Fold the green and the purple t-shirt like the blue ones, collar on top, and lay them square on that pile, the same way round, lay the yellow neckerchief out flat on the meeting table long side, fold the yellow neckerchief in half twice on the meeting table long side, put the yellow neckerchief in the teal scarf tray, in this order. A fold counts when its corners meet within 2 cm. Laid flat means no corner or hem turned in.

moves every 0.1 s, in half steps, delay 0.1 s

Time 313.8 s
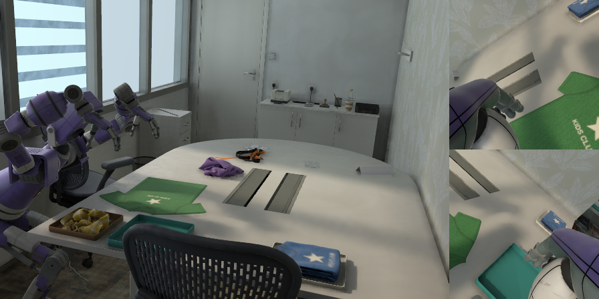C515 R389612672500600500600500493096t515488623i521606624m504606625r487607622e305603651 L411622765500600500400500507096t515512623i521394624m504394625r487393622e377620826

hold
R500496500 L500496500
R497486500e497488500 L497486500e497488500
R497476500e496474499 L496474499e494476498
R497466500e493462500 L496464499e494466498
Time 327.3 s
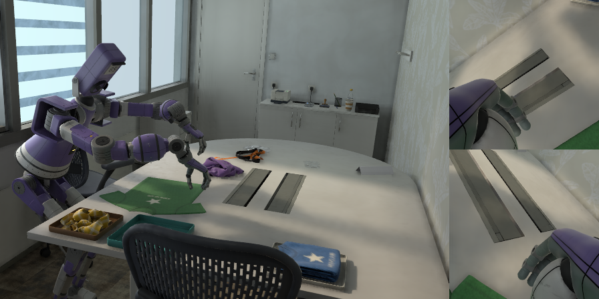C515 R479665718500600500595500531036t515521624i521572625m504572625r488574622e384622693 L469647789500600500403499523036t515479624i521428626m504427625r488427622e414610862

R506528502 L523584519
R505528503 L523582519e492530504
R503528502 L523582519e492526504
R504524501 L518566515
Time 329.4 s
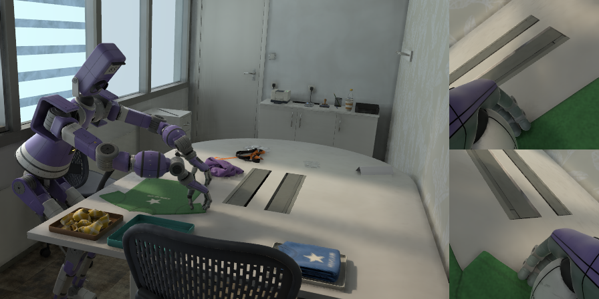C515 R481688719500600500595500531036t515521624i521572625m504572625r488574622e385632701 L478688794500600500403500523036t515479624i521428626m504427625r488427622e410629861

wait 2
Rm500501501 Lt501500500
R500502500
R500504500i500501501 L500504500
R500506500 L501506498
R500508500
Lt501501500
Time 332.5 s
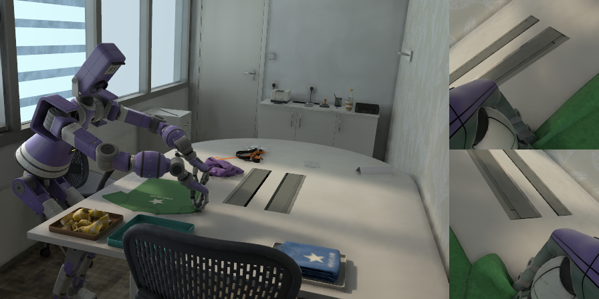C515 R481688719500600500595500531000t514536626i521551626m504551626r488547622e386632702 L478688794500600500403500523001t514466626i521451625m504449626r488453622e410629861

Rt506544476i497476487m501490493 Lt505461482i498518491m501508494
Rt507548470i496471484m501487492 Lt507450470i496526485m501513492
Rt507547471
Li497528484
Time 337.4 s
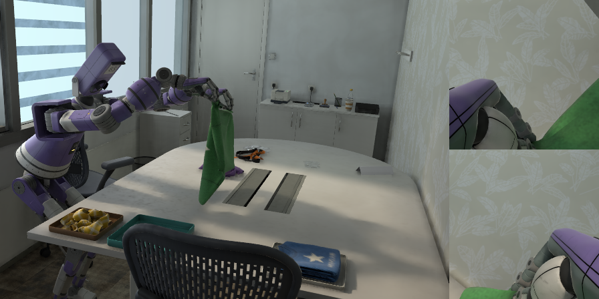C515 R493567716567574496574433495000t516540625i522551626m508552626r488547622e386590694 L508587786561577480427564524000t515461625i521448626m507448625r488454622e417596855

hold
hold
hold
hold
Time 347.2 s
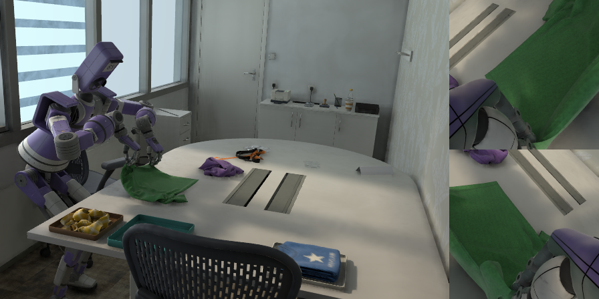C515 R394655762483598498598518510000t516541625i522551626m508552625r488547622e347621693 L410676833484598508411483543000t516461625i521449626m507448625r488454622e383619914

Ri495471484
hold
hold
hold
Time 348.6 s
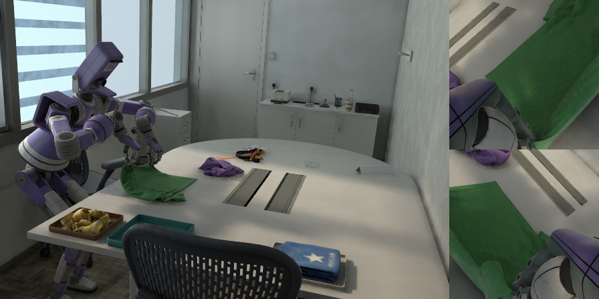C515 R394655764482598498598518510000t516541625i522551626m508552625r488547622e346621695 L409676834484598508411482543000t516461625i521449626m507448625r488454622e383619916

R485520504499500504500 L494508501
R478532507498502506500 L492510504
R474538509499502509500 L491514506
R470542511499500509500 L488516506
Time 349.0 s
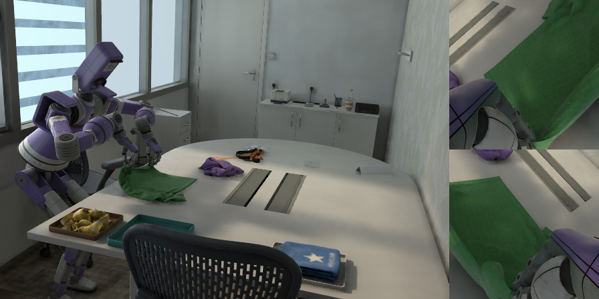C515 R391659765480598498597520510000t516541625i522551626m508552625r488547622e346623695 L408677834484598508411483543000t516461625i521449626m507448625r488454622e382620916

R470542511499500509500 L487516505
R472540512499502509500 L488514504
R472542512499502509500 L489514505
R472542512500502510500 L489514505
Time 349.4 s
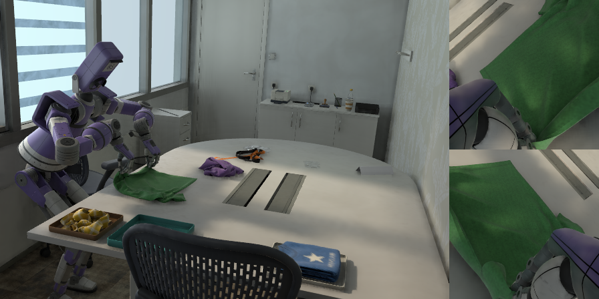C515 R385667767474596497596526509000t516541625i522551626m508552625r488547622e345627697 L406680835484598508411482543000t516461625i521449626m507448625r488454622e381621918

R470542511501502508500 L489514505
R470542508500500507500 L488516506
R471542506499500509500 L488514506
R477534505499502509500 L492512504
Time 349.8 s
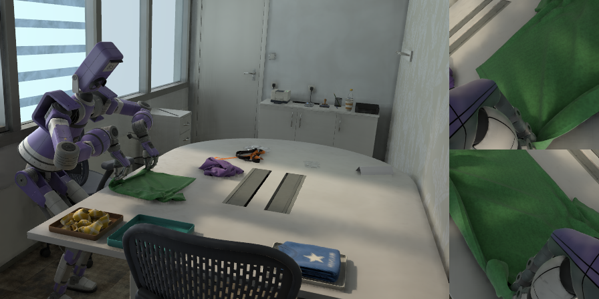C515 R378676769467595498594533508000t516541625i522551626m508552625r488547622e344633698 L404683836484598508411482543000t516461625i521449626m507448625r488454622e379622919

R484524506 L496508502
R490512503e502500501 L497504500
hold
hold
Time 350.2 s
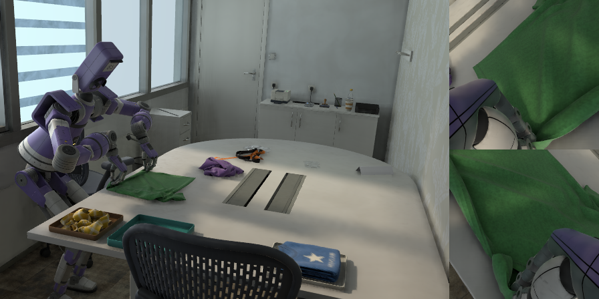C515 R374683771463593497593537507000t516541625i522551626m508552625r488547622e343635699 L402686837484598508411483543000t516461625i521449626m507448625r488454622e378622919

hold
hold
Rt505540476i496476487m497488493r500502500 Lt505458476i497525487m498512493r500497500
Rt502517490i498494496m497501497r500508500 Lt502482491i499505497m498499498r499488501
Rt500487499i499516500m497517500r499527502 Lt500511500i500484500m499486500r499479501
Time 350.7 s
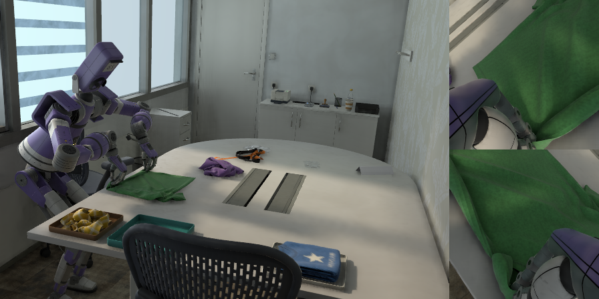C515 R374683771463593497593537507000t515542625i522552626m506552625r488549622e343635698 L402686837484598508411482543000t516460625i521448626m504449625r487452622e378622919

Rt500475500i499521500m498520500r499529501 Lt499524501i500478499m500480501r500478500
Rt500472502i499523499m499519501r500518499 Lt500527501i500477499m500480501r501487499
Rt500485501i500512499r501505498 Lt500514500i500488499m500487500r501490499
Rt500497500i500503499m500504500 Lt500503499i500497500m500494500
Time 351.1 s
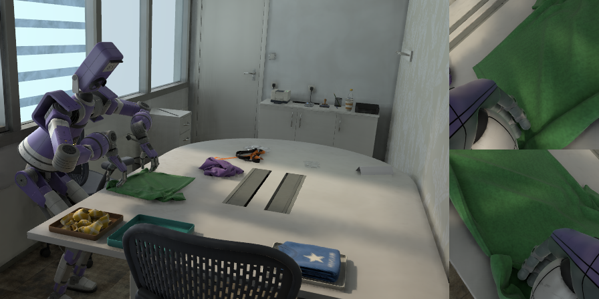C515 R374683770463593497593537507042t515518624i521575625m504574625r487576622e343635698 L402686837484598508411482543041t515482625i521424625m504427625r487429622e378622919

Ri500499500 Li500501500m500499500
hold
hold
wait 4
R508480499500498507500 L506482502503500507500
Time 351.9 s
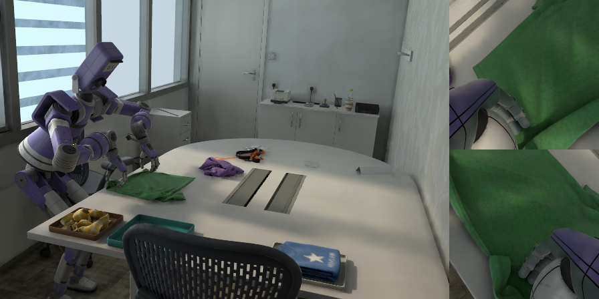C515 R374683770463593497593537507043t515518624i521576625m504576625r488576622e343635698 L402686837484598508411482543043t515482624i521424625m504424625r488424622e378622919

R518458496498498513500 L512464501505500513500
R528446488497496518500 L522454501509500519500
R532444483499492519500 L527448500511500523500
R532456479502488504500 L529448501506498509500
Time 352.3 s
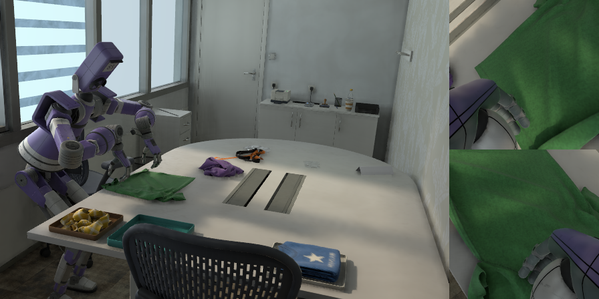C515 R378674769454589495588546509043t515518624i521576625m504576625r488576622e348631699 L405678838474596513414471542043t515482624i521424625m504424625r488424622e381620917

R531472473505484489500 L533452499497498493500
R527480465505480482500 L537458499495496487500e500480503
R526482460507480480500 L543460498493496485500e500480503
R526486452507480480500 L554462497494496484500e503486502
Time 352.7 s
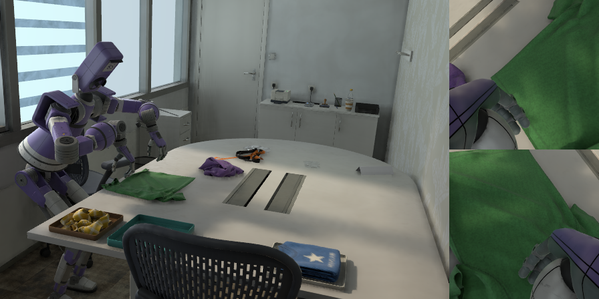C515 R383668763460591493589541520043t515518624i521576625m504576625r488576622e345625696 L411668837476596511412473540043t515482624i521424625m504424625r488424622e384616916

R524490449507480480500 L558464494494498484500
R526490442507480480500 L562468492493498485500
R526492435507480480500 L568474494493496485500
R527494431507480480500 L575480492494496484500
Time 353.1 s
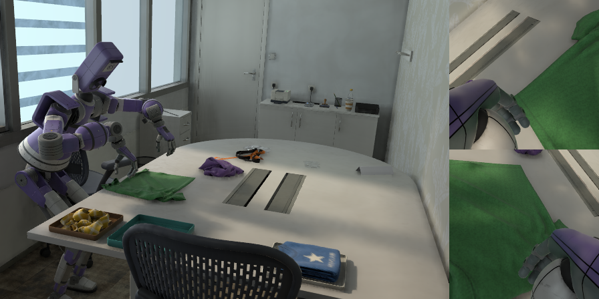C515 R391665750477597492590524537043t515518624i521576625m504576625r488576622e332620689 L426660836488599505409487539043t515482624i521424625m504424625r488424622e385614915

R526496428507480480500 L579486489494496484500
R522498437506484485500 L569492490495498487500
R517498451504488488500 L553496491495498489500
R510498473503494492500 L531498495
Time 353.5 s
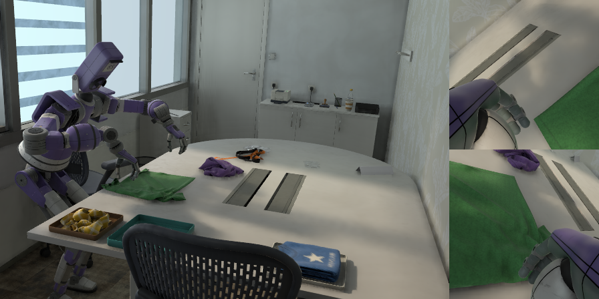C515 R396664737489599495586512549043t515518624i521576625m504576625r488576622e318615686 L441657834497600502407497538043t515482624i521424625m504424625r488424622e389615912

R501500491 Le503492500
hold
hold
R507504517500492500500t500502500i500498500m500498500r500498500 L496504499500502500500t500498500i500502500m500503500r500503500
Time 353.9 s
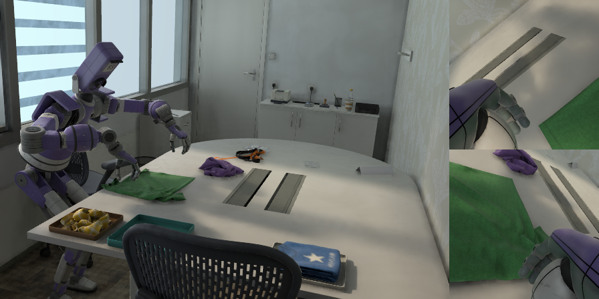C515 R397664733493600496585508552043t515518624i521576625m504576625r488576622e316614686 L445657833500600500407500537043t515482624i521424625m504424625r488424622e390614911

R515506538501484498500t500507499i500497500 L494510498500506500500t500492500i500508500m500508500r500509500
R520510555501478498500t500502500i500499500e547520509 L490514497500508500500t500496500i500502500m500501500r500505500
R521516567502474497500t500507499i500497500m500498500 L486516495500508500500t501482496i499509498m500504498r500504500
R523518565504472498500t500498500i500501500m500499500 L485518497500508500500t500498500i500503500m500504500r500504500
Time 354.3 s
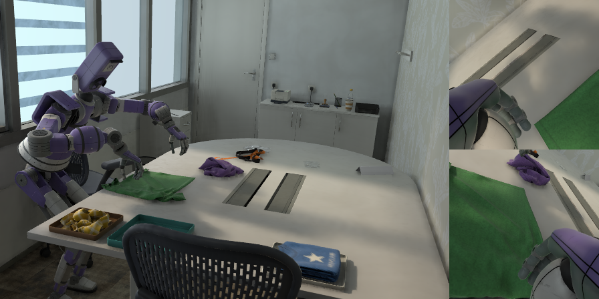C515 R401666743495600496578507563037t515522624i521573625m504574625r488574622e322617687 L443659832500600500409500541033t515476624i521429625m504429625r488430622e389615911

R520520561504470498500i500501500 L485518497500510500500t500500501i500503501m500504501
R518520557502470497500t500496501 L483518496500510500500t499503502i500502501m500503501
R516522550502472497500 L483520493500510500500t501487497i500507498m500503499
R515524545504470498500 L483522493500510500500t500499500i500501500m500501500
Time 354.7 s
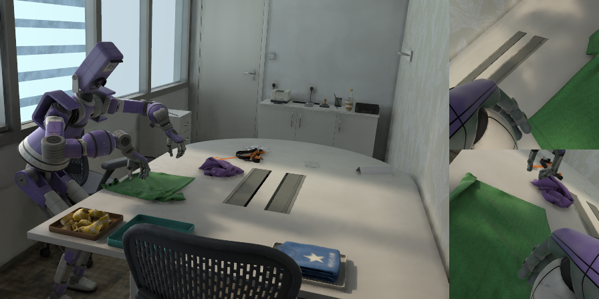C515 R405670756497600497562504578038t515520624i521574625m504573625r488574622e334624691 L439663831500600501412500547023t515472624i521434625m504434625r488434622e388616912

R515526535504470498500 L482522495499510502500
R512528525502470497500 L480522493499510502500
R507530517502472497500 L480524493500510500500
R504530512502480497500 L480524493498512499500
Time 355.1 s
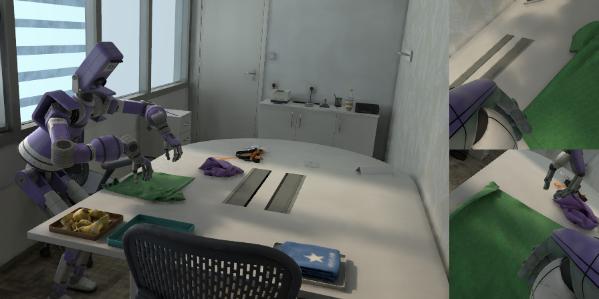C515 R408676763499600499542501591039t515520625i521574625m504573625r488574622e341630696 L435668830499600500416499554022t515471624i521434625m504434625r488434622e387617913

R503534510501486498500 L477526491500516500500
R503540507500490500500 L474528492500518500500
R502542504500494500500e504512508 L474526492500518500500
R499536502500496500500e502508504 L479522492500516500500
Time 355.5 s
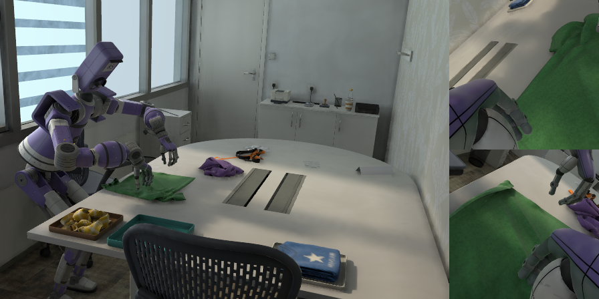C515 R409683765500600500533500594039t515520625i521574625m504573625r488574622e344634698 L431673828500600500422500562022t515472624i521434625m504434625r488434622e385619914

R500526500500496500500 L485518494500512500500
R500516500 L490512497
hold
hold
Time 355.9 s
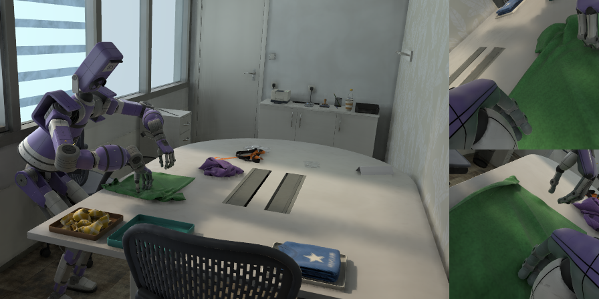C515 R409689765500600500531500595039t516520625i521574625m504573625r488574622e344635699 L427677827500600500428500569022t515472624i521434625m504434625r488434622e384621915

Rm500501501
hold
Rt499501500i500500501
L503500500
Rm500502500
hold
L501500498
R498508499500500500500
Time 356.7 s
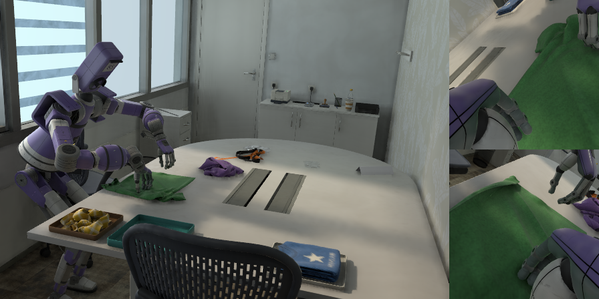C515 R409688765500600500531500595039t515520625i521573626m504573625r488574622e344635699 L427677827500600500428500569022t515472624i521434625m504434625r488434622e384621915

Ri501501500
Rt500506500i500493500m500496501r500495500
hold
Ri500493500m500495500r500495500
Rt500505500i500493500m500494500r500495500
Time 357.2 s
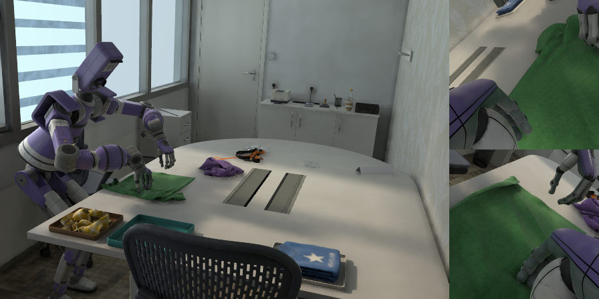C515 R409688765501600500531500595030t515524625i521568626m504570626r488570622e344635699 L427677827500600500428500569022t515472624i521434625m504434625r488434622e384621915

Rt500505500i500493500m500494500r500495500
Rt500505500i500493500m500495500r500495500
Rt500505500i500492499m500495500r500495500
Rt500505500i500492499m500495500r500495500
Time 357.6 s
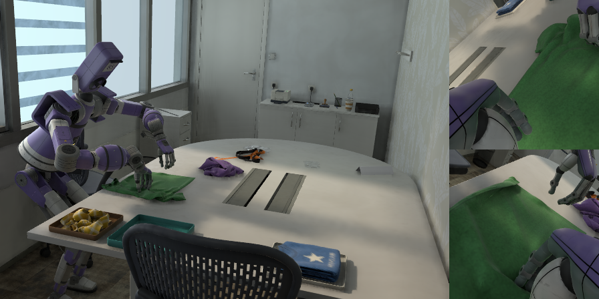C515 R409688765501600500531500595018t515529625i521560626m504563625r488563622e344635699 L427677827500600500428500569022t515472624i521434625m504434625r488434622e384621915

Rt500506500i500493500m500495500r500495500
Rt501506500i500494500m500495500r500494500
Rt501506500i500493499m500495500r500494500
Rt501507499i500493498m500495500r500494500
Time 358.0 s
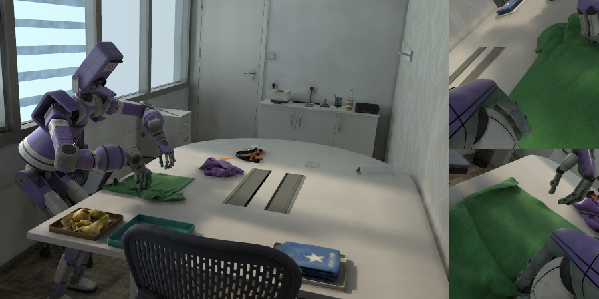C515 R409688765501600500531500595007t514534625i521553626m504557625r488558622e344635699 L427677827500600500428500569022t515472624i521434625m504434625r488434622e384621915

Rt500502499m500495500r500494500
Ri500497499m500494500r500494500
Rm500494499r500495499
R498506499t501505499i499497499m500499499
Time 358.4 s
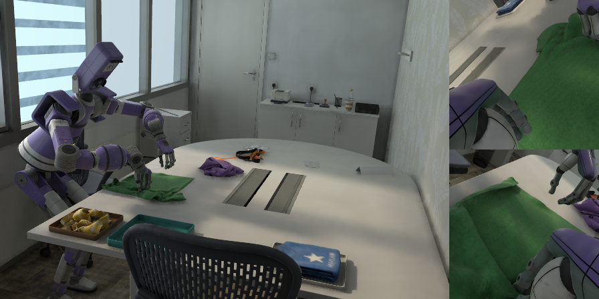C515 R409688765501600500530500595002t514533625i522550626m504551626r487549622e344635699 L427677827500600500428500569022t515472624i521434625m504434625r488434622e384621915

R498496499t503523492i498487495m500495497
R500484500t505539482i497478489m501491494
R502466504t507546473i496473484m501487492
R504454505
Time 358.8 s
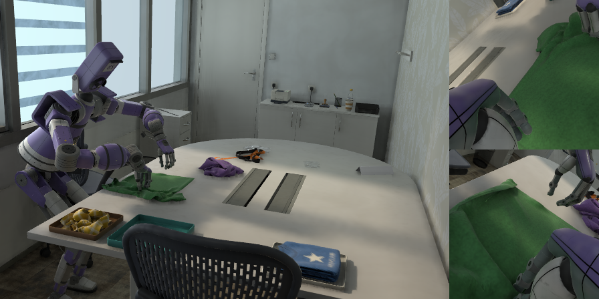C515 R409686765500600500531500595000t515535625i521550625m504551625r487547621e344634699 L427677827500600500428500569022t515472624i521434625m504434625r488434622e384621915

R504452508i496472484
R503452510
R502452511
R503452510
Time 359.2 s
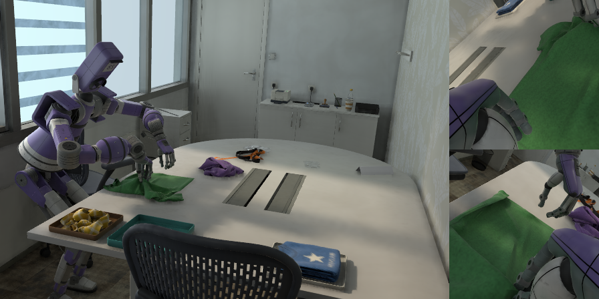C515 R409676767501600500531500595000t515537624i522551626m507552626r487547621e346631698 L427677827500600500428500569022t515472624i521434625m504434625r488434622e384621915

R503454510
R503454510
R503454510e514478500
R503456510e513476499
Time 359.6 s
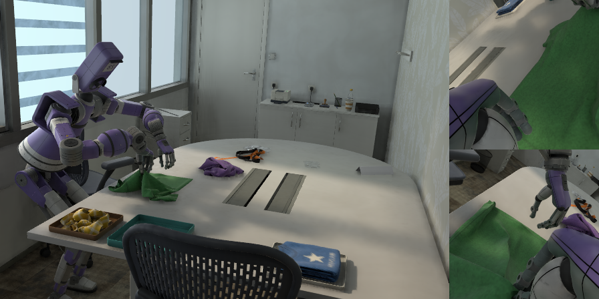C515 R410665769501600500531500595000t515537624i522551626m507552626r487547621e349628699 L427677827500600500428500569022t515472624i521434625m504434625r488434622e384621915

R501464508
R501472508
R502486504
hold
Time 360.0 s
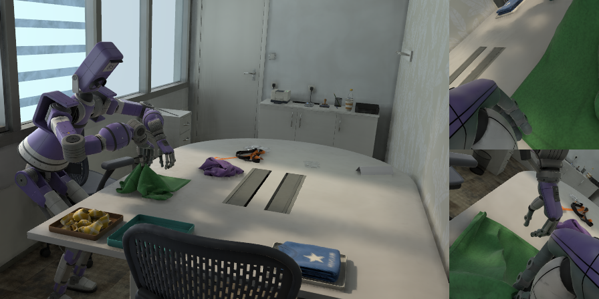C515 R411658771501600500531500595000t515537624i522551626m507552626r487547621e352624699 L427677827500600500428500569022t515472624i521434625m504434625r488434622e384621915

hold
hold
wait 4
R502508487500504500500 L508494503500502500500t500503500i500498500m500498500r500497500
R507516473500508500500 L517488504t500508500i500493500m500493500r500493500
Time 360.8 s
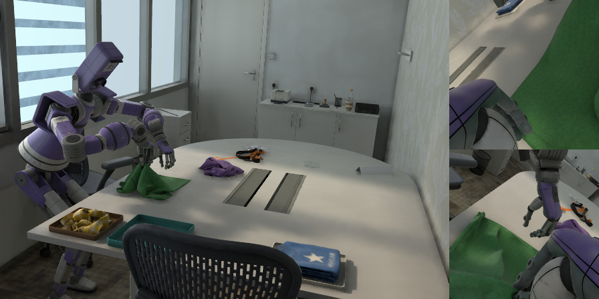C515 R411658771500600500531500595000t515537624i522551626m507552626r487547621e352624699 L427677827500600500428500569022t515472624i521434625m504434625r488434622e384621915

R514522459500510500500 L525480506500504500500t500507500
R521528449500512500500m498485492 L531476508500506500500
R525530447500514500500 L531478508500506500500
R528530446500516500500 L531478508500504500500
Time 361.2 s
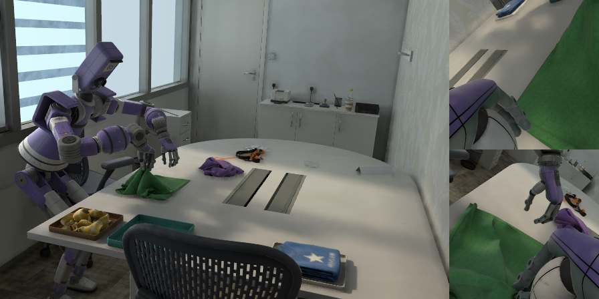C515 R413663763500600500538500593000t515537624i522551626m506552626r487547621e348625697 L432673828500600500430500571036t515479624i521428625m504427625r488427622e385619914

R531530449500516500500t507544474 L531480508500504500500
R532528454500514500500 L530482506500506500500
R533524460500516500500 L527482507500506500500
R535522464498516499500 L527482507500506500500
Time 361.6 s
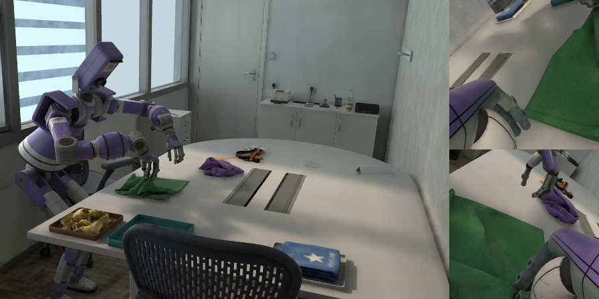C515 R420669751500600500548500588000t515537624i522551626m504551625r487547621e345627696 L439669830500600500433500574037t515479624i521427625m504427625r488427622e387617913

R537524465498518499500 L525482506500508500500
R541526463498520499500 L527484504500508500500
R544524462500522500500 L527484504500508500500
R546522466500522500500e517500510 L527484504498510499500
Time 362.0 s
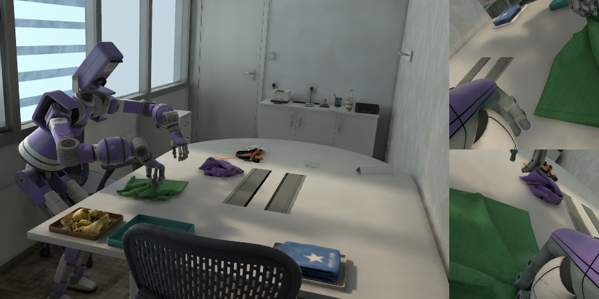C515 R427674744500600500558500581000t515538624i522551626m504550625r487547621e347628698 L444666831500600500436499577037t515479624i521427625m504427625r488427622e388616912

R551522470498522499500 L527484504498510499500
R552522471498520499500 L527486504500508500500
R556522473501520498500 L525488506502508501500e514488488
R556520476500520497500 L524488505500510500500
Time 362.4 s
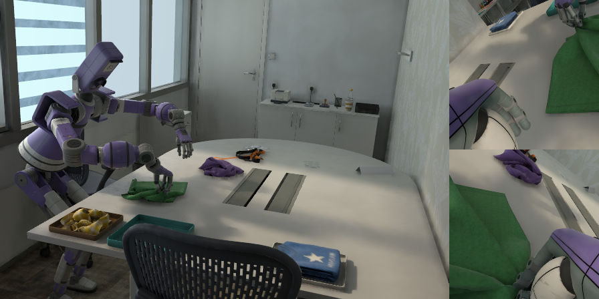C515 R439679736499600500572500570000t515538624i522551626m504550625r487547621e352629701 L451662832500600500443500582037t515479624i521427625m504427625r488427622e391615910

R547514482498518499500 L518490503500508500500
R536510487498514499500 L512492504501506498500
R520506492 L506496502
hold
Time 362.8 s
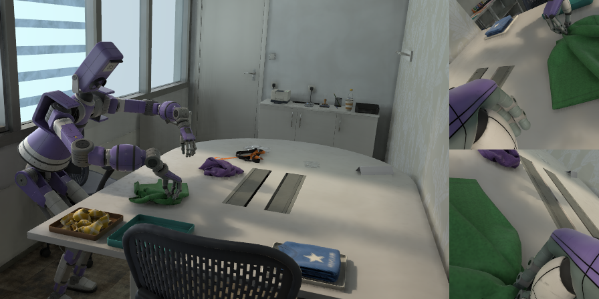C515 R449683732500600500580500560000t515538624i522551626m504550625r487547621e359630707 L455660833500600500447500585037t515479624i521427625m504427625r488427622e393614908

R500500500500500500500
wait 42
Rt507542476
Rt505530485i497482491m501495496r499507501
Rt502503498i499505499m500511500r499515501
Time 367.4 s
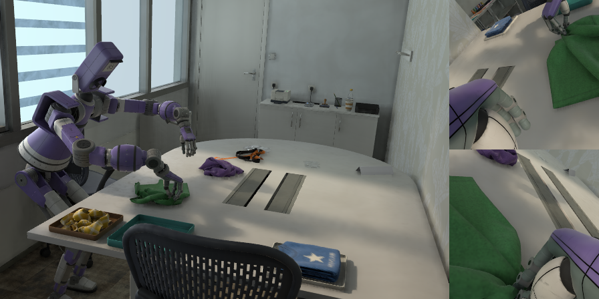C515 R450683731500600500581500559000t514538624i522551626m504550625r487547621e359630707 L455659833500600500448500585037t515479624i521427625m504427625r488427622e393614907

Rt500483501i499520501m500523501r499524501
Rt500479501i499522499m500520500r500516500
Rt500480501i499518499m500513500r501510499
Rt500493500i500507499m500504499r501505499
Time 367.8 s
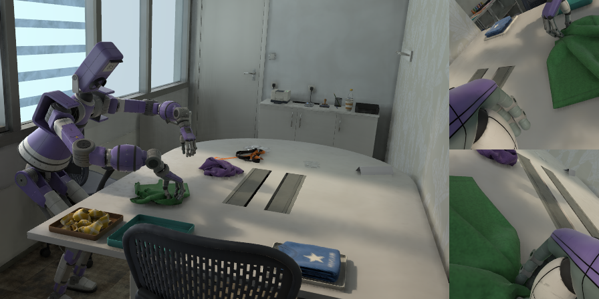C515 R450683731500600500581500559028t515526624i521567626m504570626r486569622e359630707 L455659833500600500448500585037t515479624i521427625m504427625r488427622e393614907

Ri500501500
Rt500501500
hold
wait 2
R497478505500506500500t500503500i500498500m500498500r500498500 L502504487500506500500t500497500i500503500m500503500r500502500
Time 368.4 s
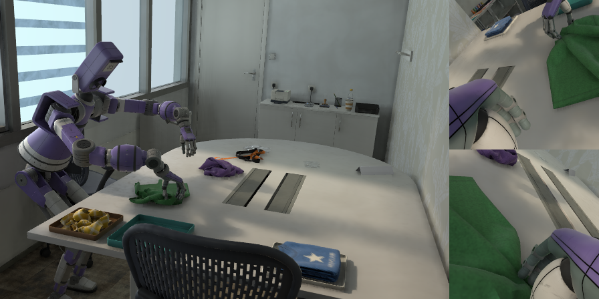C515 R450683731500600500581500559040t515520624i521574625m504574625r487574621e359631707 L455659833500600500448500585037t515479624i521427625m504427625r488427622e393614907

R491454509500510500500t501508499i500496500m500499500r500495500 L504508473500514500500t500496500m500502500
R486442512500516500500t502525493i499487497m500494498 L505512465500520500500t501486498i500508499m500504499
R482444519500520500500t504538485i499478494m500488497r500496500 L503512461500524500500t500497500i500502500m500501500
R473460528500524500500t499493502i500502501m500500501r500501500 L502514460500524500500t500503501i500498500
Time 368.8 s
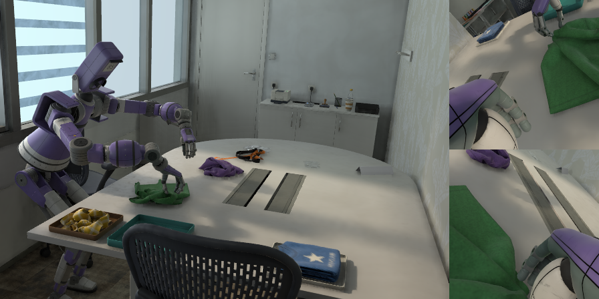C515 R448675733500600500585500553024t516531623i521568624m504572624r487570621e357628704 L456661828500600500456500590027t515473624i521432625m504430625r488429622e396615903

R466480535500528500500m500503502e476486478 L501514464500522500500
R459488544500530500500 L500514468500520500500i500498500
R455490549502528501500 L500514473500520500500
R450492553502528501500 L498514474500520500500
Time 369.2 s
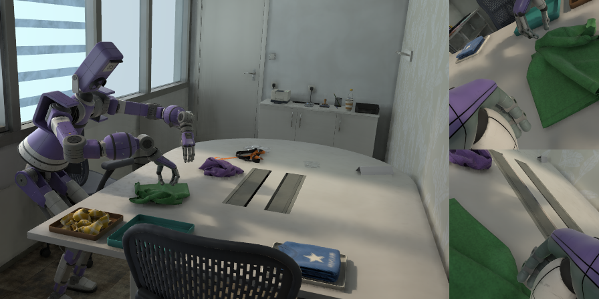C515 R441669741501600499594500535028t515526624i521569625m504570625r487571621e352625699 L456664820500600500472500596031t515476625i521430625m504430625r488429622e400618896

R448490556502528501500 L498512474500520500500
R443494560502530501500 L500510473500520500500
R442498562500530500500 L500512476500520500500
R443498560500528500500 L498514474498520499500
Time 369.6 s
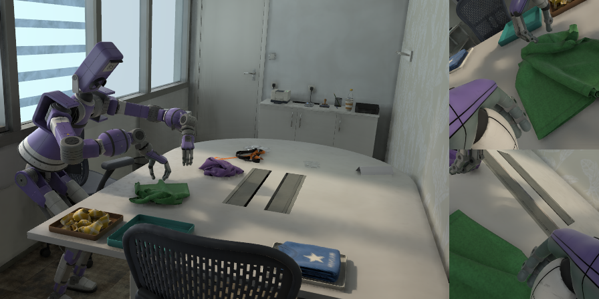C515 R430667753500600500599500514031t515524624i521570625m504570625r487571621e350627699 L456667814500600501487499599031t515476625i521430625m504430625r488429622e403620890

R446498560500528503500 L498516474500522500500
R449504555500528503500e529516528 L500516473500522500500
R450510553500528500500e533520533 L500520473500522500500
R451520551500528500500e533530540 L500524473500520500500
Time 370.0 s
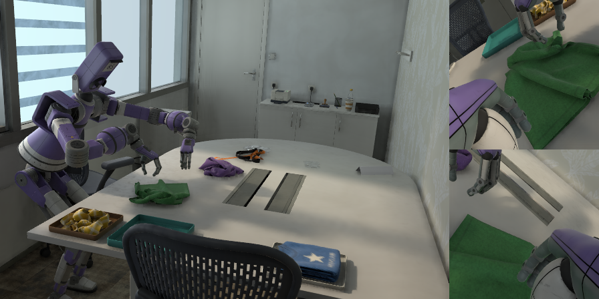C515 R419667764500600500600500495031t515524624i521570625m504570625r487571621e354631703 L455670809500600500502500600031t515476625i521430625m504430625r488429622e406622882

R451530556500530503500 L501528471500522500500
R453538553500528503500 L505526472500522500500
R454542551499526502500 L504526473500520500500
R460538543500524500500 L502522477501518498500
